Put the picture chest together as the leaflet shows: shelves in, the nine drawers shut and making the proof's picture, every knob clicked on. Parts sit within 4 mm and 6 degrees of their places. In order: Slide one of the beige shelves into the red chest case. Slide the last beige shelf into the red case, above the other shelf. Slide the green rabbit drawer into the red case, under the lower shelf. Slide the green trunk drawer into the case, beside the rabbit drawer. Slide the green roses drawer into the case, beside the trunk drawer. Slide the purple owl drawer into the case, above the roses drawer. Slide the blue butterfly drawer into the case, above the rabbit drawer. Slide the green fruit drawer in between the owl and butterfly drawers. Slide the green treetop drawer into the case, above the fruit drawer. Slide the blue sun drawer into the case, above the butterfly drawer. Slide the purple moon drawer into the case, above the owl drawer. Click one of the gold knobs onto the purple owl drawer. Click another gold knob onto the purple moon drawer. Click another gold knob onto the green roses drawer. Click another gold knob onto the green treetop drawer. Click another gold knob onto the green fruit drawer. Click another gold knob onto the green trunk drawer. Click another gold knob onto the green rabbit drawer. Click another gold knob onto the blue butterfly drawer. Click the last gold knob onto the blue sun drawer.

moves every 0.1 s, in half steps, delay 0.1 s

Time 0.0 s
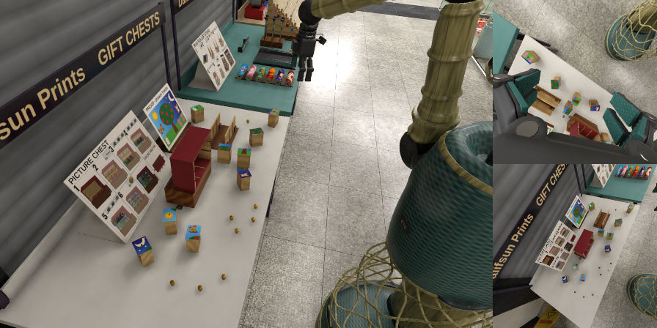C542 R560650547500600500509500400112e629543461

hold
B505500497
B518500490
B533499481
B543499475
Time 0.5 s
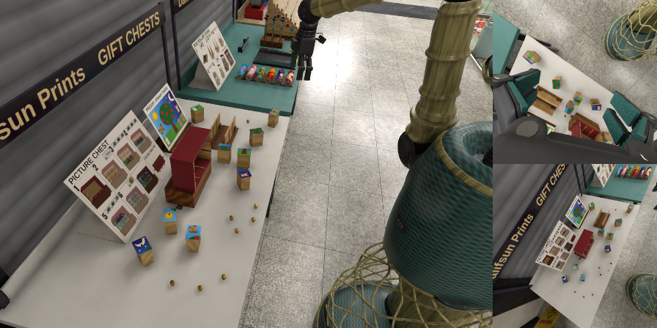C542 R559649549499600500507500400112e626543461

R497502502 B546499475
B540499477
B527500484
R505498497
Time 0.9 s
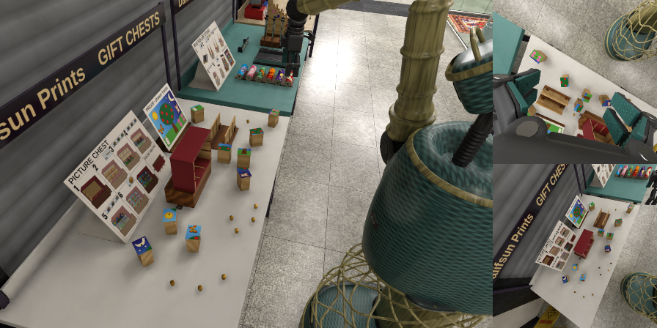C542 R550650557500600500499500400112e612543464

hold
R505496497
hold
hold
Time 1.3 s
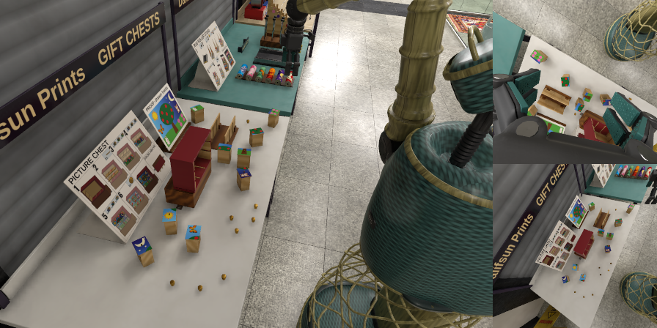C542 R550650557500600500499500400112e609543465

hold
hold
hold
hold
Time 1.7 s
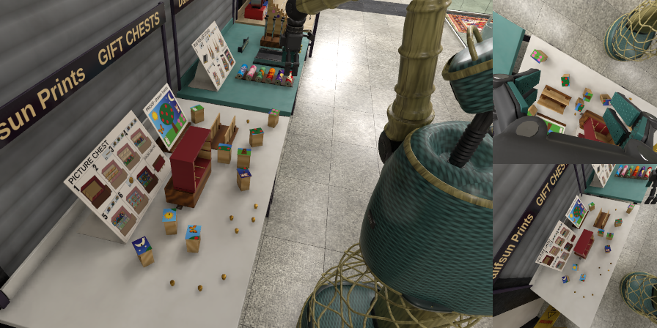C542 R550650557500600500499500400112e609543465

hold
hold
hold
Re498490504
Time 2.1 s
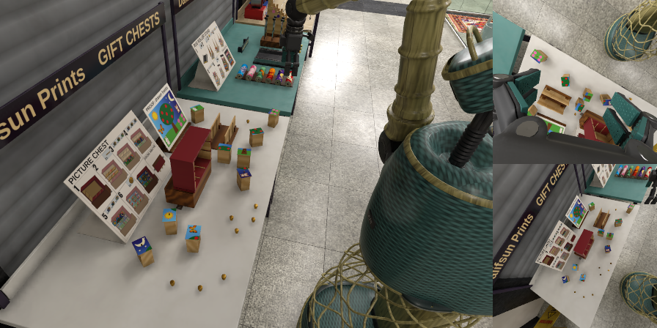C542 R550650557500600500499500400112e609543465

R500502500e494484506
Re491478508
Re491476508
Re492472510
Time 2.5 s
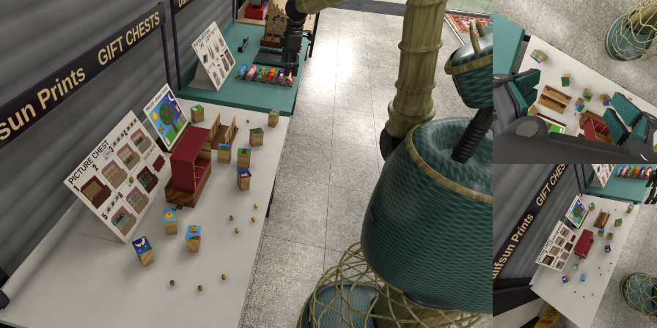C542 R550650558500600500499500400112e608540466

Re491468511
Re488464515
Re487464516
Re487464516
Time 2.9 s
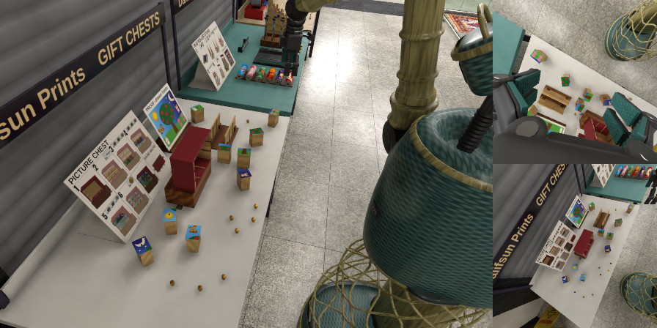C542 R550650558500600500499500400112e606533469

Re487464516
Re488464518
Re488464518
Re486464519
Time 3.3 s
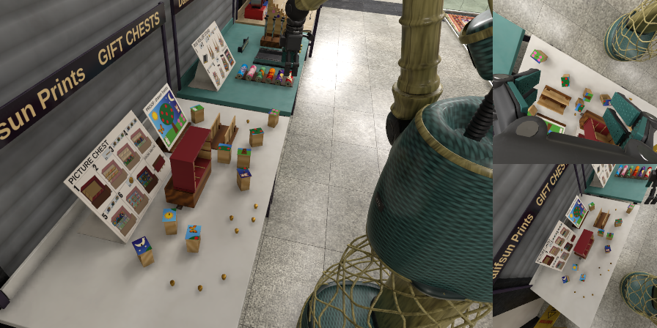C542 R550650558500600500499500400112e603526472

Re487468516
Re488472515
R501498497e490476514
Re493480512
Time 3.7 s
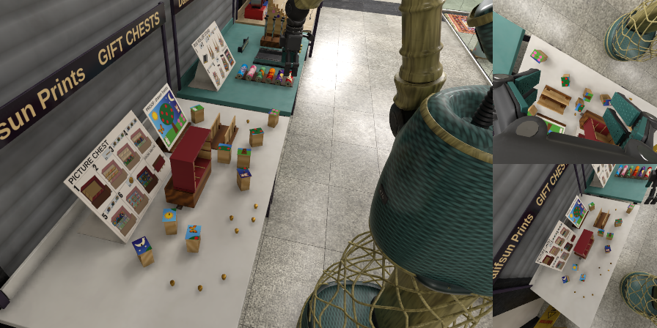C542 R550650558500600500499500400112e600519476

Re494484509
R500496500
hold
hold
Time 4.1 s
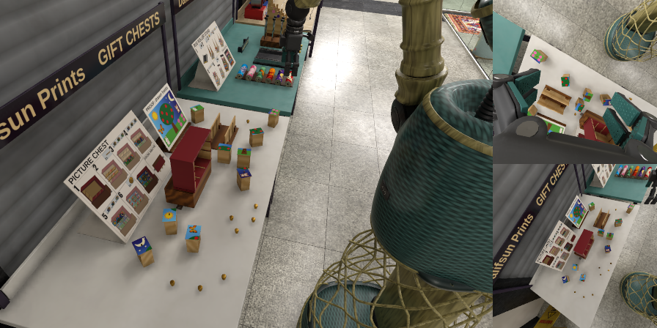C542 R550650558500600500499500400112e598515478

hold
hold
R499502498500502500497
R491510501500508500507e466506491
R481520503500518500490e436516482
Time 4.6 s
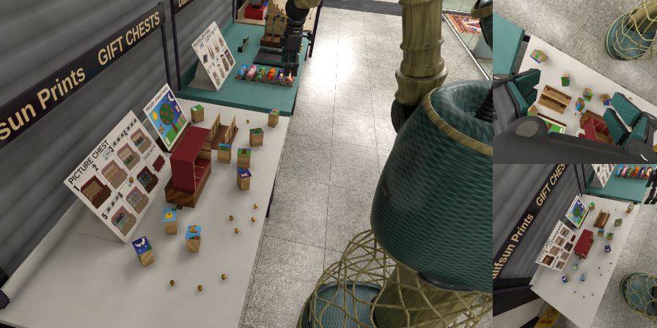C542 R550650557500600500497500400112e598515478

R468530506500526500500
R462538508500532500500
R463540510500534500500e433532503
R463540510501534502483
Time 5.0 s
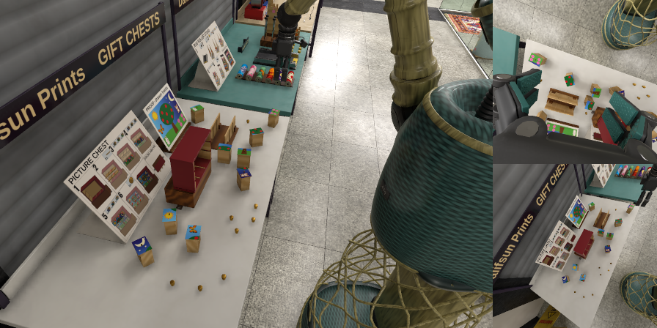C542 R543657559501600499476500403104e584520477

R461538509501534502500
R462538508501534502493
R462538508501534502500
R462540508500534500495
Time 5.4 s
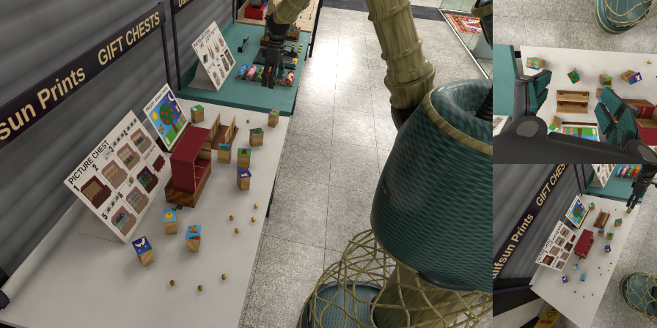C542 R534666562500600500452500412086e570528478

R461540506500534500500e441542498
R459540508501534502495
R462540508501534502500
R465540509500534500495
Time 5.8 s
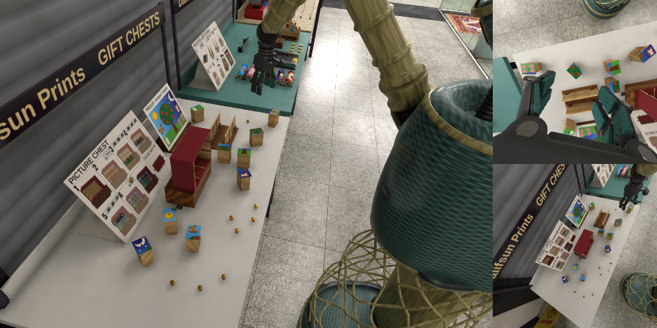C542 R525675563500600500430500428076e557537478

R462542508500534500500
R459542508501534502495
R462542508501534502500e453548498
R465542509501534502494
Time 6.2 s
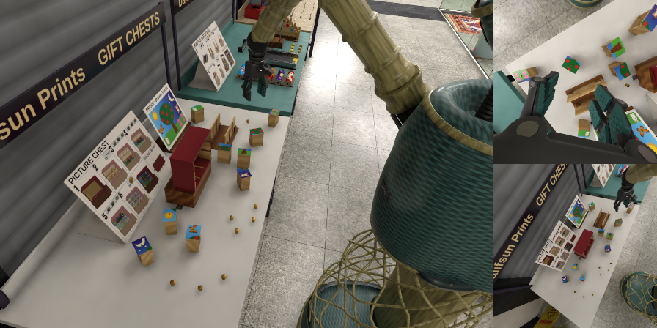C542 R517685566500600500414500449066e546547479

R462544508501534502500
R461546509500534500495
R461548509500532500500
R462550508501532502495
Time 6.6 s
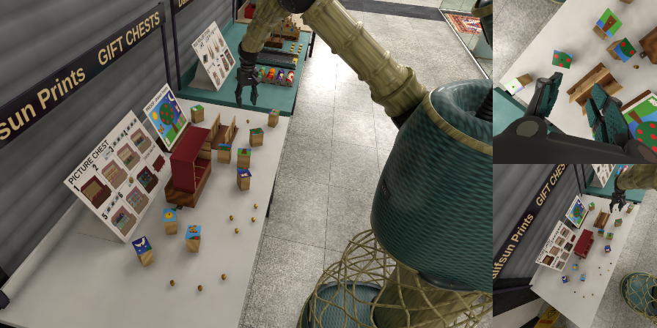C542 R508695568501600500404501474054e536559479

R465552509501534502500e461558502
R465554509501534502495
R462558508501534502500
R462558508500534500497
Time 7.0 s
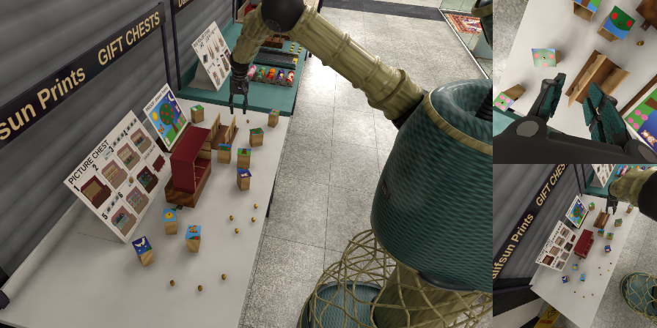C542 R501706570500600500400500496043e527572480

R468548506500528500500
R476538504501522502500e479542502
R485526503501516502500
R489516502501512502500
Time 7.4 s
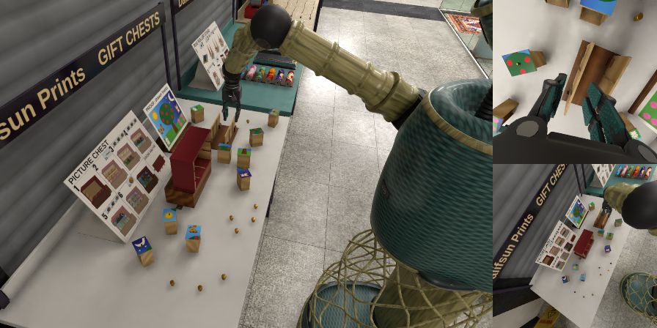C542 R493718571501600500402501519040e521584481

R494508502
R498502501500502500503
R502498499500500500503
R501498497501500502496
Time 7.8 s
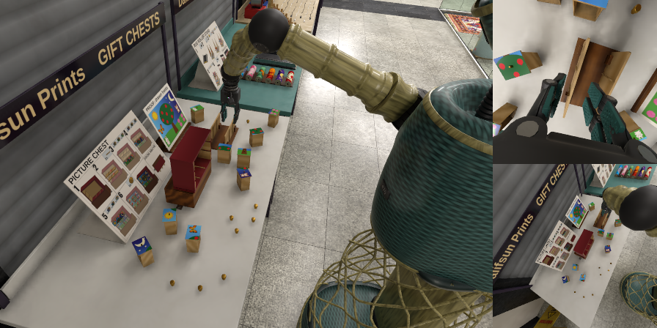C542 R492720572500600500403500524043e520587481

hold
hold
hold
R502512499500500500495
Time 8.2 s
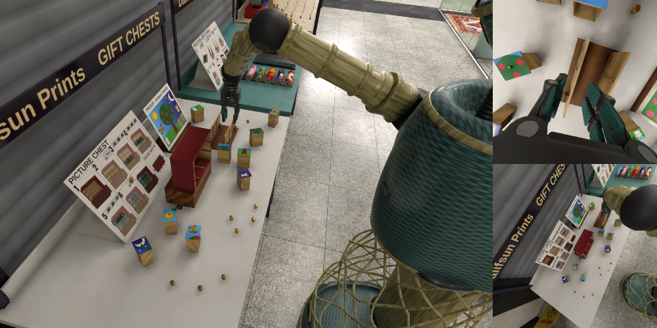C542 R492720572500600500403500524039e520587481

R503526501499500498487
R501540502
R500546500e491530511
R502542499
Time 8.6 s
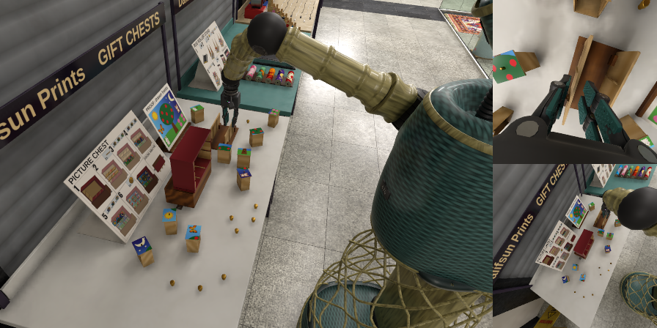C542 R493725572501600500403501524026e519590483

R502532499501500502497
R502522499
R502514499
R499506498
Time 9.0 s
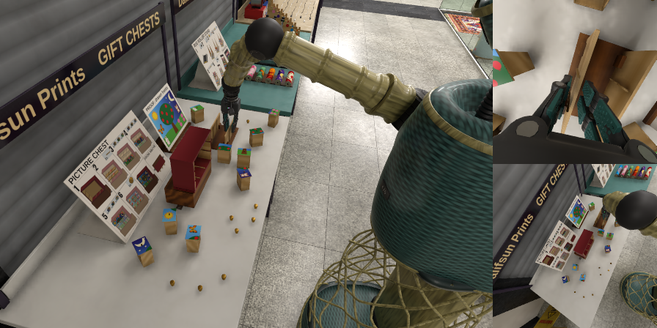C542 R493733572500600500403500524023e517595486

hold
hold
R502498499500500500478
hold
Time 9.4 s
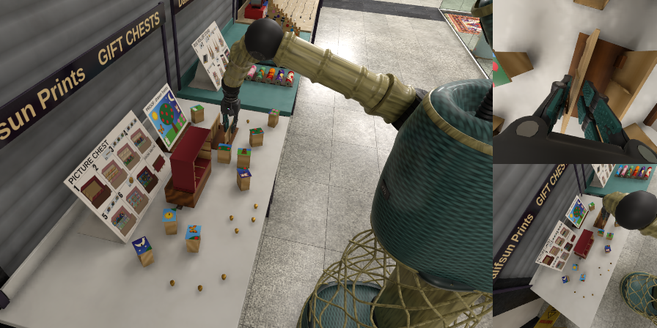C542 R493734572500600500403500524023e517595486

hold
hold
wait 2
R500488500
R500474500e502490489
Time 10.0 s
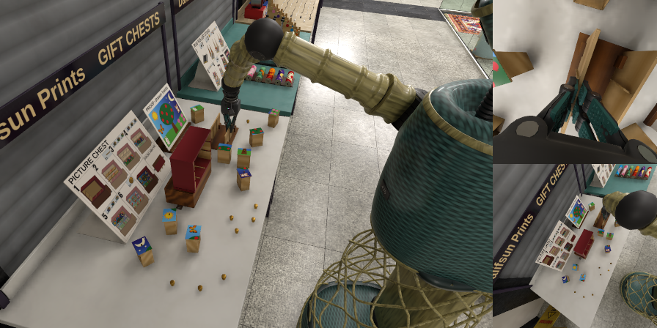C542 R493734572500600500403500524004e517595486

R502460499
R502450496
R504438495496506501500
R504430492489512502500e518454498
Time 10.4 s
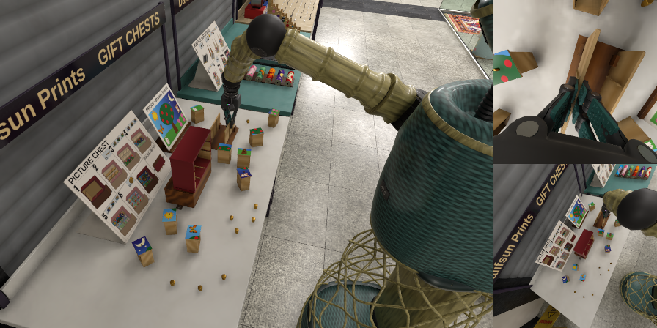C542 R493727572500600500403500524004e519590483

R506432487483518504500
R506444484480522506500
R506468491486514504500
hold
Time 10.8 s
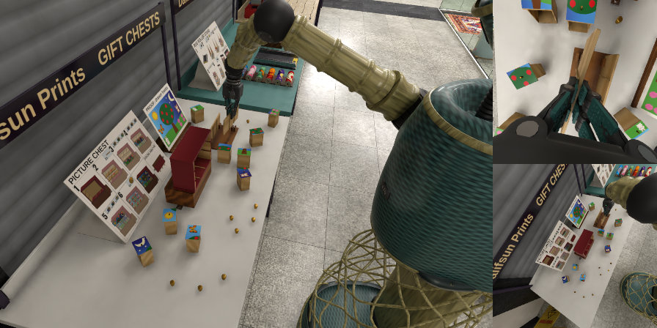C542 R494713570497600492406500534004e524580485

hold
hold
R503484491491512504500e508490504
R508470480483524507500
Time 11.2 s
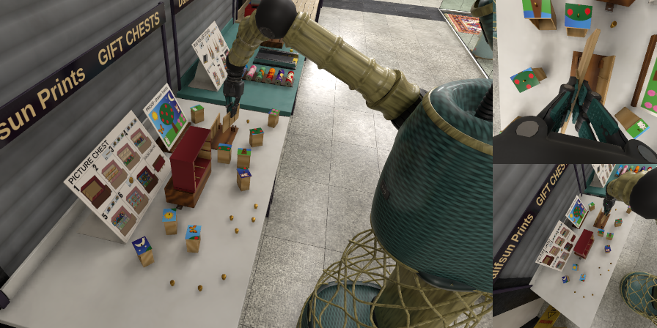C542 R494711569495599487407500538004e524579486

R511468476478526507500
R508472476477524508500
R506478477476526507500
R506482477476526507500
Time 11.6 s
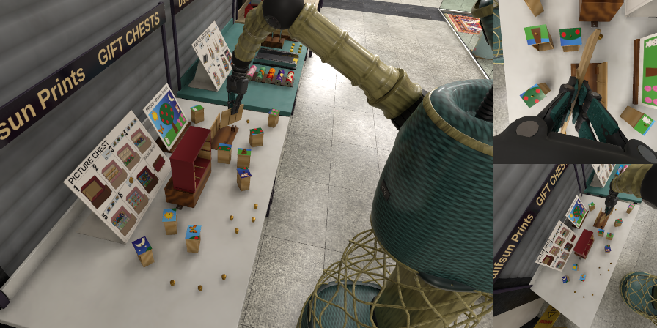C542 R496705565488596476415502552004e529572490

R508484476477526508500
R510484475477526508500
R508484473478524507500e522480526
R507486471478524507500
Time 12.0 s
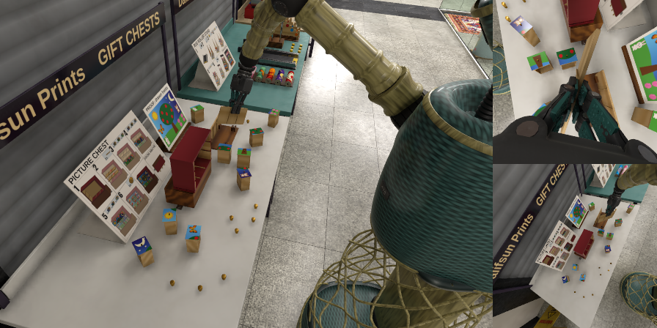C542 R497701559475589462428509569004e535566498

R508488468476526507500
R510488467476526507500
R509490466477524508500e525480524
R508490461477524508500
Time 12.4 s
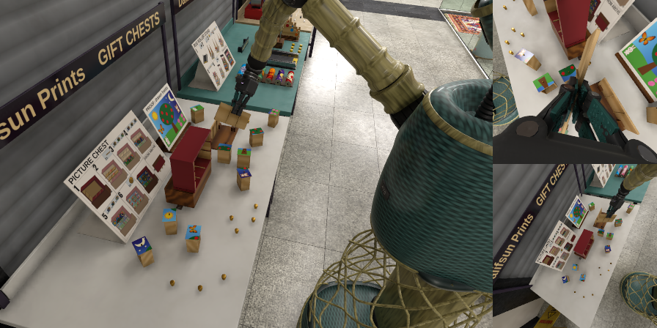C542 R499699553462580453442519579004e541562503

R509492458476524507500
R509494458477524508500
R510496457477524508500
R509496456476526507500e525488527
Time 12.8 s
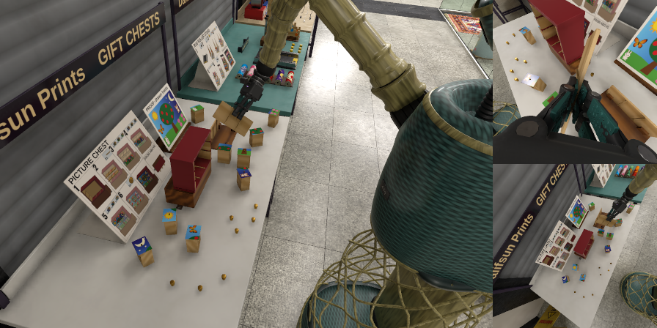C542 R501697544448568449456530585004e547557509

R510496453476524507500
R510496453478524507500
R511496455477524508500e526494533
R511498455477524508500
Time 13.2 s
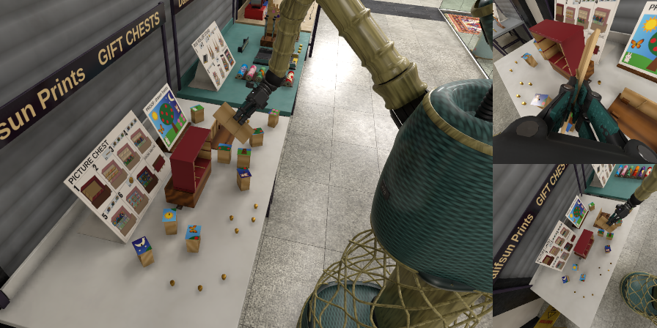C542 R502697535437558448469542585004e553555515

R505500453477524508500
R505504453476524507500
R505506453476524507500e514516539
R503506453477524508500
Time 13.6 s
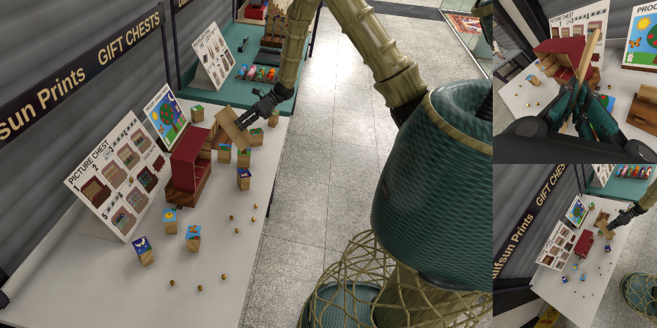C542 R504697525424545453482556581004e558555524

R500508452477524508500
R500510452474524508500e504536546
R498514453477522508500
R495516453477522508500
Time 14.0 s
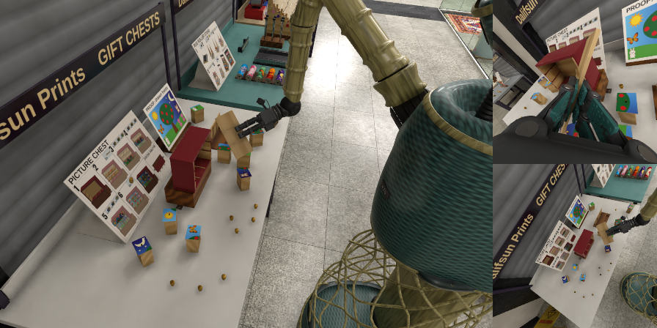C542 R504699514413530462494571570004e560561533

R493516452474524508500
R493518452474524508500e489566545
R491518453477522508500
R490520452477522508500
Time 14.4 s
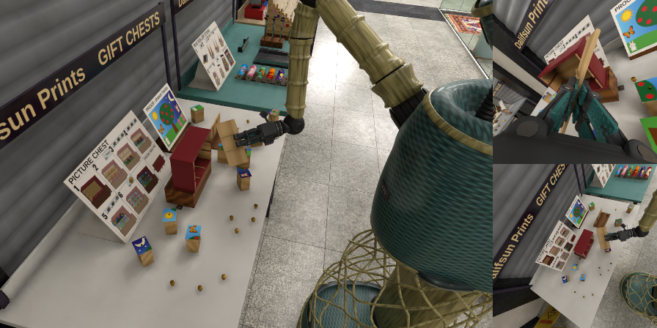C542 R502703503405519474502583556004e558574543

R490520452477522508500
R491520453475522509500e470590524
R489522454474522508500
R486524457476522507500
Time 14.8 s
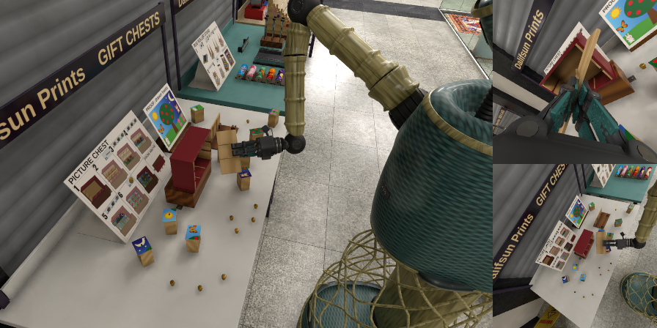C542 R500707493401510489505592539004e553593551

R484522458477522508500
R482524462475522509500e474600508
R475526469475522509500e489610517
R473528477477520508500e498604518
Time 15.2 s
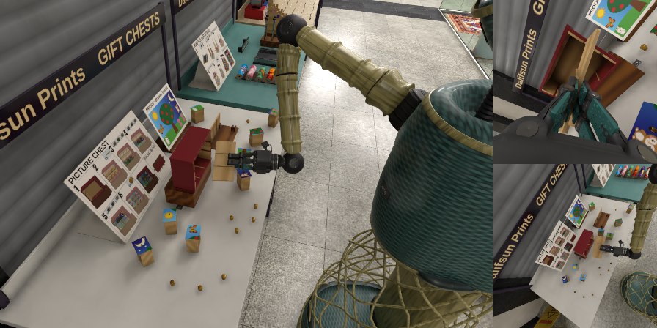C542 R496713484400504506505598520004e547614552

R476524485480516506500e505590516
R481518489484514505500e510576515
R485514491489510505500e508558512
R489508495491506504500
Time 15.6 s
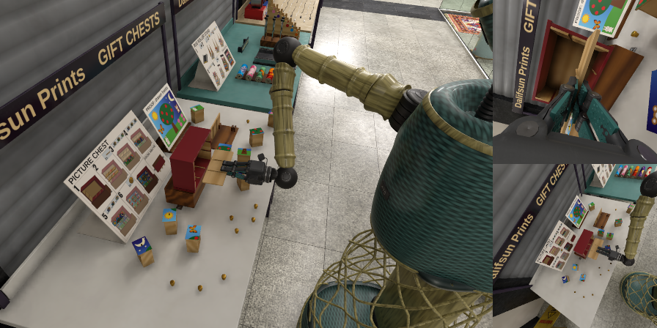C542 R491718480402501521502600504004e547635556

R495504496e502514503
hold
hold
R500498500
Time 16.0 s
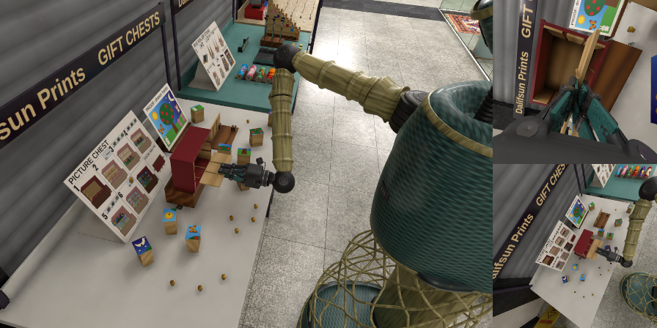C542 R489719480403500523500600500004e548640556

hold
R496498501e505504504
R492496503
R491494504
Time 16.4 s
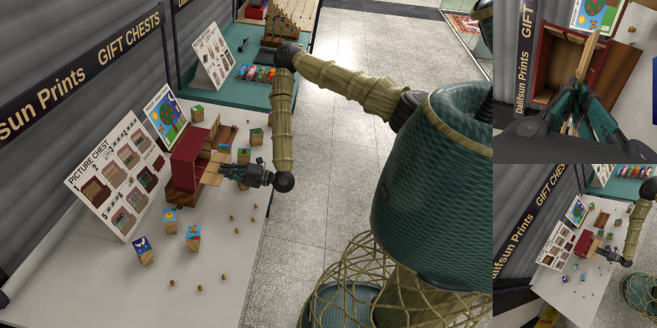C542 R489719480403500523500600500004e548640557

R489496502
R489498502
R491500501
R491500501
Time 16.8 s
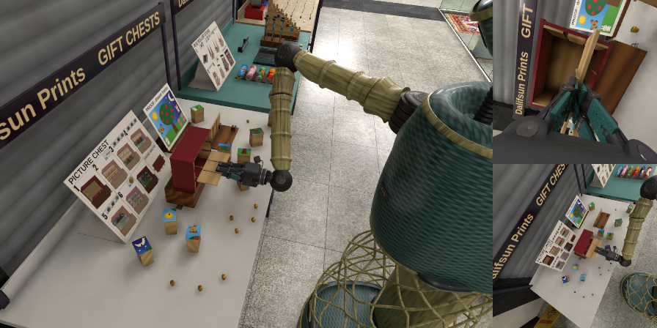C542 R487719481403500523500600500004e549639558

R489498502
R488498500
R489498502
R489498502
